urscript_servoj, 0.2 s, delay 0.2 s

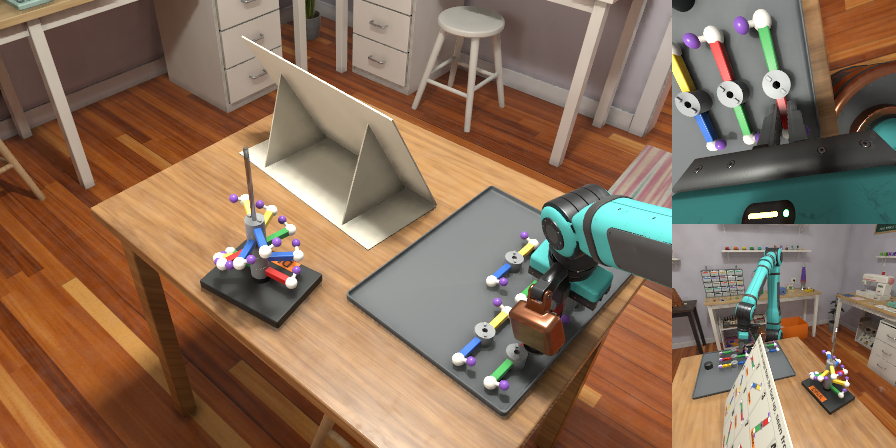R joints 19 -12 132 -15 53 -114, 467 -188 774, 5 -23 -97, -97 -23 0, 11. Camera 107 462 1524, 64 -39 -66, -52 -86 0
servoj([0.3297, -0.2101, 2.3119, -0.2594, 0.9283, -1.9841])
rq_move(229)

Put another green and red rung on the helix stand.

servoj([0.2966, -0.2512, 2.2429, -0.2451, 1.0421, -1.9825])
rq_move(255)
